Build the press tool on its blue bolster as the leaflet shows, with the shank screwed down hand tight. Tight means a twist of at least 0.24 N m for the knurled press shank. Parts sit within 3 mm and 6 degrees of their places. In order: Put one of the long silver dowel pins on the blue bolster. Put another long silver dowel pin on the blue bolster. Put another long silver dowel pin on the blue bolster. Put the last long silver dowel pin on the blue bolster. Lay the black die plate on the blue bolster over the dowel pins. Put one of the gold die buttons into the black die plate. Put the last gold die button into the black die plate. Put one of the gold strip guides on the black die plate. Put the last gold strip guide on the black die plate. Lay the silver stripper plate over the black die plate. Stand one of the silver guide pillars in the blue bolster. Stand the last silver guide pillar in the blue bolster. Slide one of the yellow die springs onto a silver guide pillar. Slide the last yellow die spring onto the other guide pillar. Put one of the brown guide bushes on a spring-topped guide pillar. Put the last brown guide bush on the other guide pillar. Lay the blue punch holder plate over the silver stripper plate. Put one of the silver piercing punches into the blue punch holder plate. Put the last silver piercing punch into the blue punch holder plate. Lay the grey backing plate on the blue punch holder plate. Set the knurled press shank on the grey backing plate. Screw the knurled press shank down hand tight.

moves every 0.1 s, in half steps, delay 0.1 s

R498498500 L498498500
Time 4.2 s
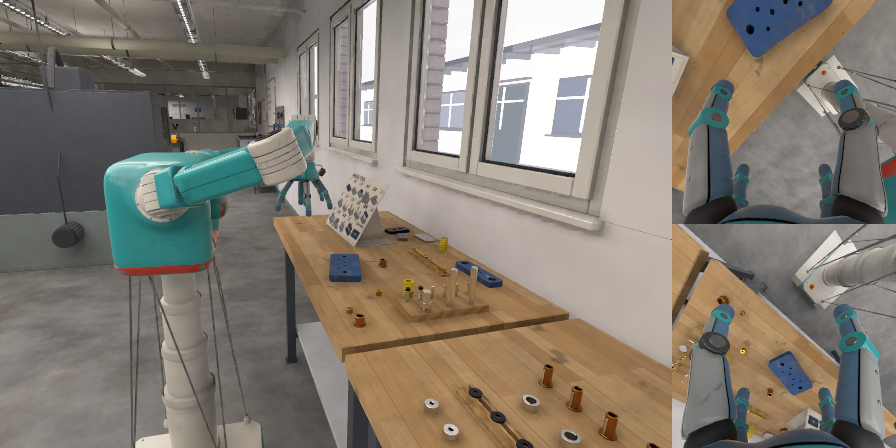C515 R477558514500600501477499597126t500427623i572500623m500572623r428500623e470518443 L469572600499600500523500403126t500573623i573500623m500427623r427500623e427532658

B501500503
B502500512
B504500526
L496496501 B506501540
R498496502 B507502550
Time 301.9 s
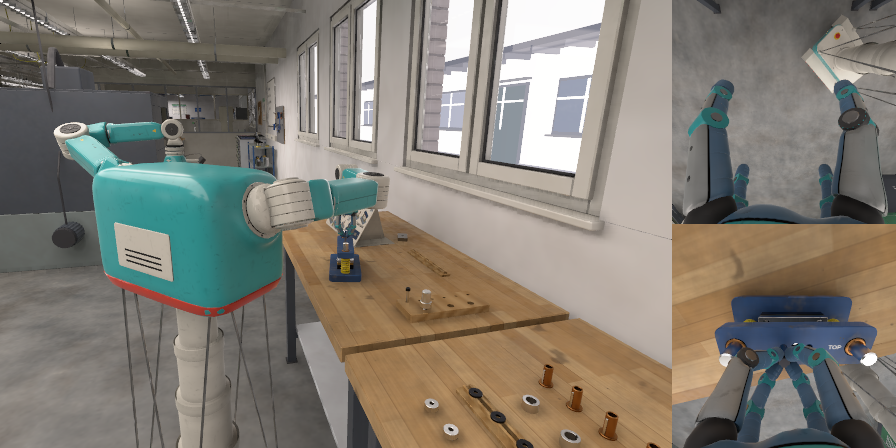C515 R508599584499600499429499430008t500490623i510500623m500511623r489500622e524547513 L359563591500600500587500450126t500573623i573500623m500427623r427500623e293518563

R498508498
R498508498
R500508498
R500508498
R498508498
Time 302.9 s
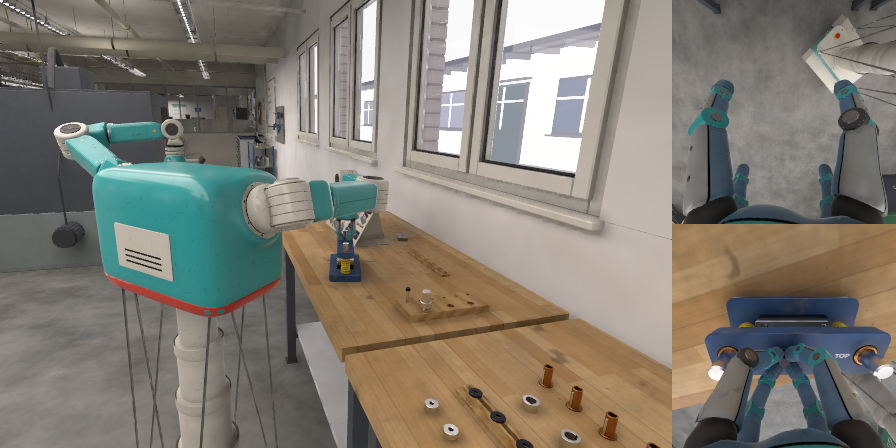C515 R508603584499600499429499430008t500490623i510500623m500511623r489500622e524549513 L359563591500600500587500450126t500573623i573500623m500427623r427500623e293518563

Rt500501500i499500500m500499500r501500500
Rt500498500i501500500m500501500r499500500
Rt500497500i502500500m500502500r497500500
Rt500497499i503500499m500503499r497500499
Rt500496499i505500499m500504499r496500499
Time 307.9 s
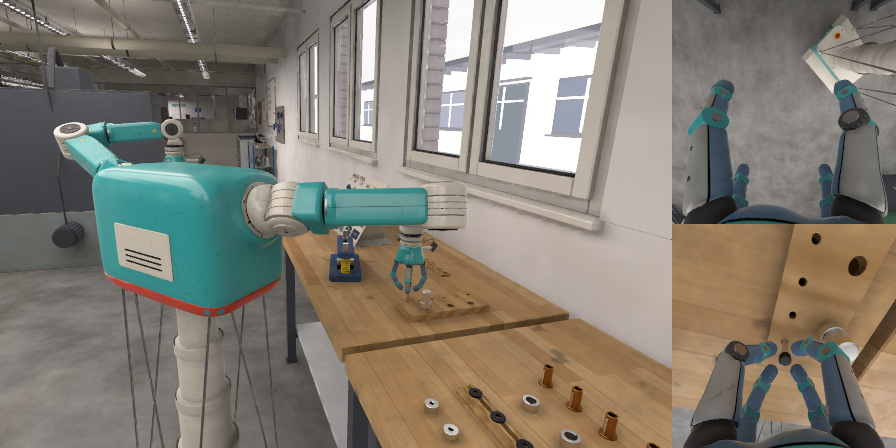C515 R551615507499600500475500403026t500481623i520500623m500520623r481500623e552541437 L359563591500600500587500450126t500573623i573500623m500427623r427500623e293518563

hold
Rt500503500i497500500m500496500r503500500
Rt500504500i496500500m500495500r504500500
Rt500504500i496500500m500495500
Rt500504500i496500500m500495500r504500500
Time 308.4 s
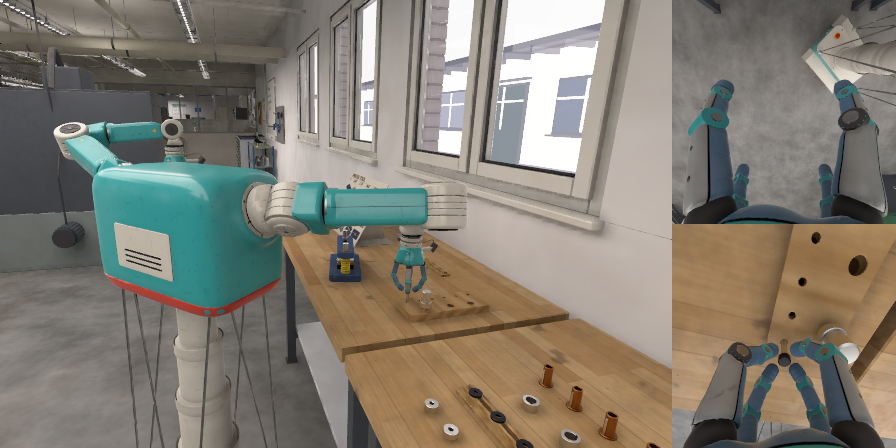C515 R551615507499600500475500403018t500484623i517500623m500516623r483500623e552541437 L359563591500600500587500450126t500573623i573500623m500427623r427500623e293518563

Rt500504500i496500500m500495500r504500500
Rt500504500i495500500m500494500r504500500
Rt500504500i495500500m500494499r504500500
Rt500499500i495500500m500499499r504500500
Rt500501499i499500499m500497498r501500499
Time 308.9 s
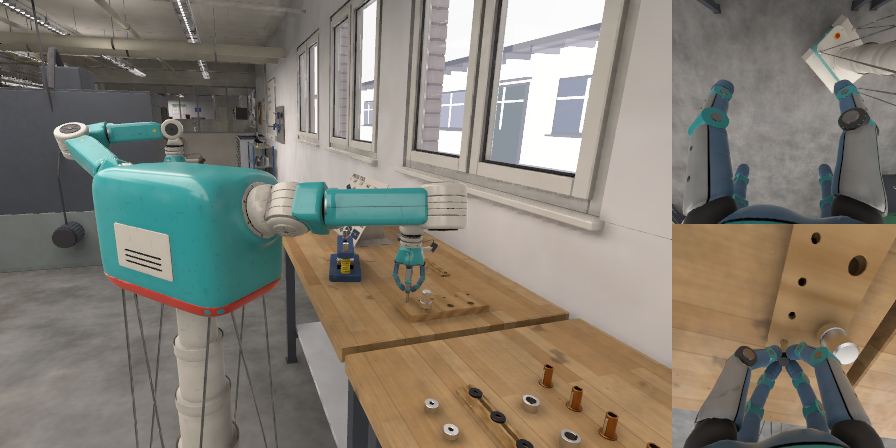C515 R551615507500600500475500403012t500487624i512500624m500512624r488500624e552541437 L359563591500600500587500450126t500573623i573500623m500427623r427500623e293518563

Rt500508496i490500494m500487494r510500495
Rt500514492i482500488m500479488r518500489
Rt500517489i477500484m500475483r523500484
Rt500517490i478500485r522500485
Rt500516491i478500486
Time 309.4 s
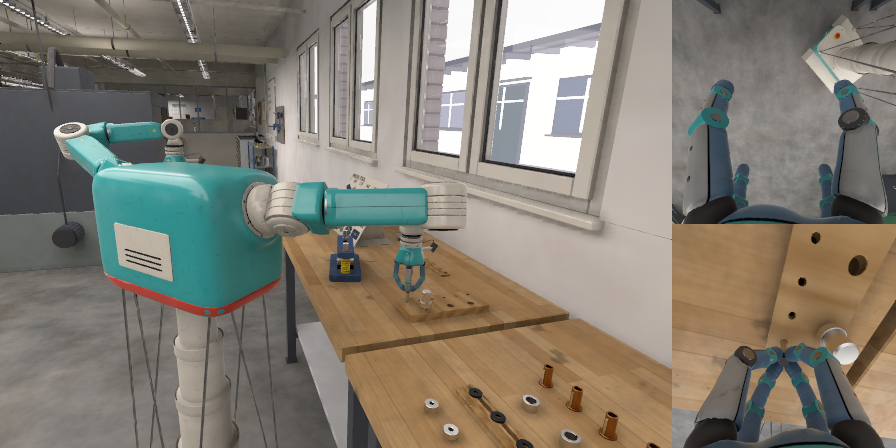C515 R551615507499600500475500403008t500489623i511500622m500510623r489500622e552541437 L359563591500600500587500450126t500573623i573500623m500427623r427500623e293519563

Rm500476484r521500486
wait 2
R500472500
R497448506502502500500
R481440529502508500500
R464444555500514502500
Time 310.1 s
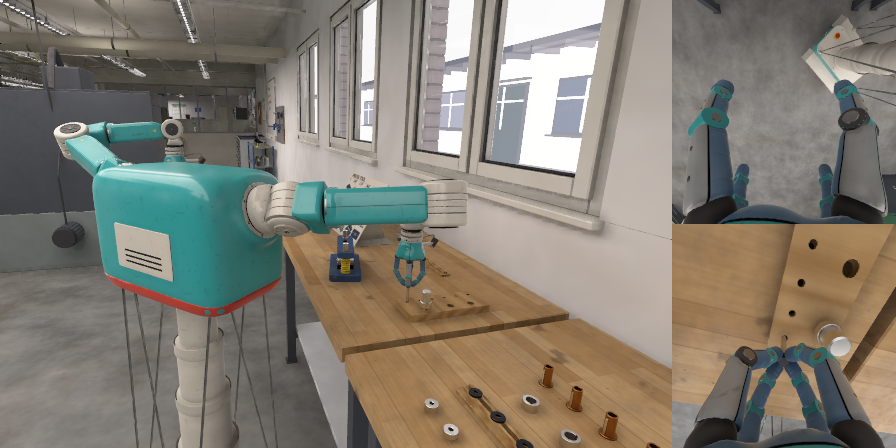C515 R551608508500600501474501404008t500489623i511500622m500510623r489500622e552539437 L359563591500600500587500450126t500573623i573500623m500427623r427500623e293518563

R452452575498518502500
R446460586500518500500
R444464590500518500500e502510594 Le500502500
R446464586500520500500
R444464586500518498500
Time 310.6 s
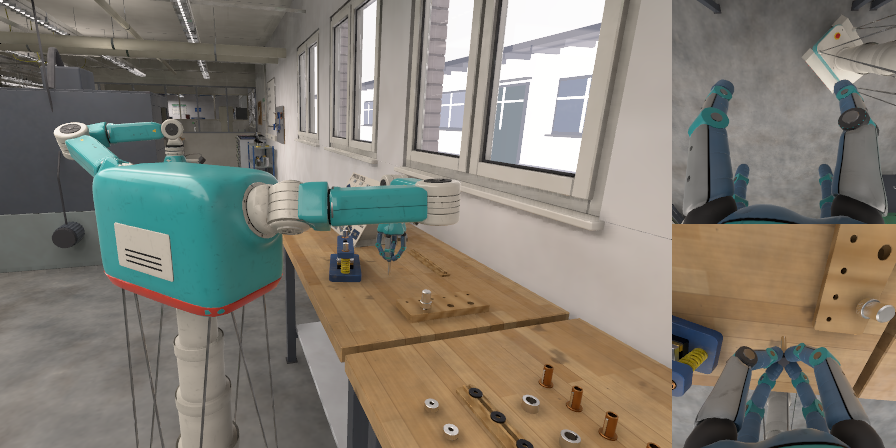C515 R537597529498600500458500409008t500489623i511500622m500510623r489500622e553542460 L359563591500600500587500450126t500573623i573500623m500427623r427500623e293519563

R444464588500518500500
R444464588500518500500
R444464588502518500500
R444464586502518500500
R444464586500518500500
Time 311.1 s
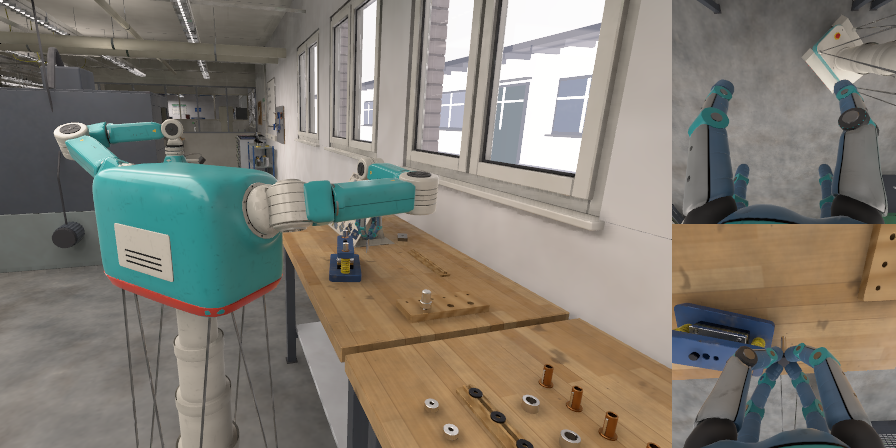C515 R522588553498600501443499418008t500489623i511500622m500510623r489500622e545541487 L359563591500600500587500450126t500573623i573500623m500427623r427500623e293519563

R447466584500518498500
R450472577502518498500
R459492562502514500500
R472516544500512500500
R486528522500508500500
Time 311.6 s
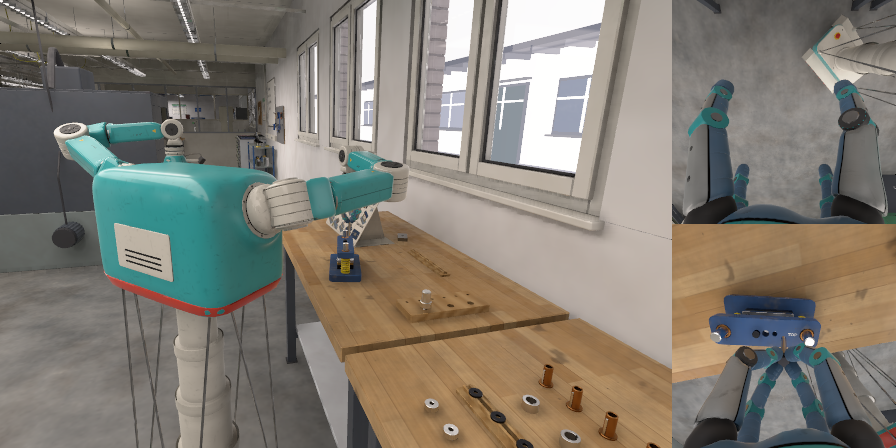C515 R509583574498600500431499428008t500489623i511500622m500510623r489500622e532539506 L359563591500600500587500450126t500573623i573500623m500427623r427500623e293519563

R493526507502506500500
R498514500
hold
hold
R500498498
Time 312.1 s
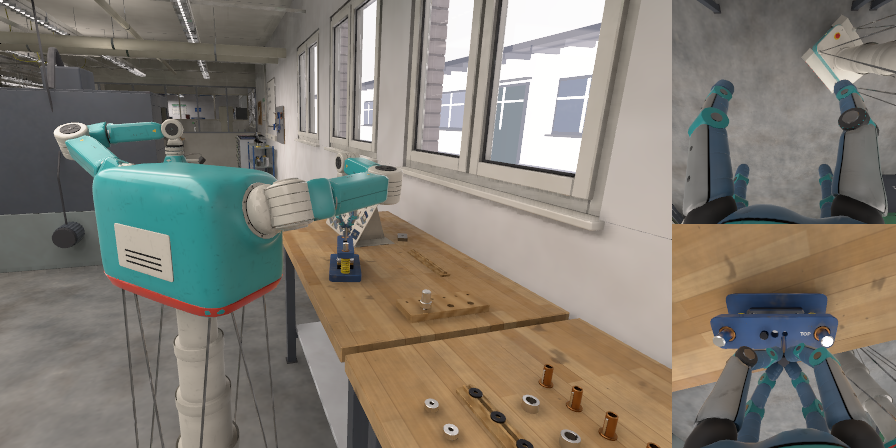C515 R508588576498600501428499430008t500489623i511500622m500510623r489500622e531541506 L359563591500600500587500450126t500573623i573500623m500427623r427500623e293519563

hold
hold
hold
hold
R498500498
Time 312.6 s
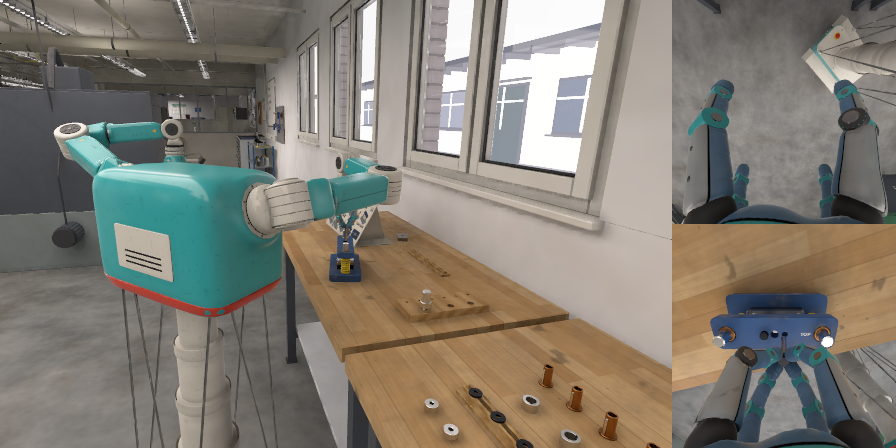C515 R508588576498600501428499430008t500489623i511500622m500510623r489500622e532541506 L359563591500600500587500450126t500573623i573500623m500427623r427500623e293519563

R498504498t500517489i479499486r521499486
R498506498498500498500
R499508496
R499508496
R498508498
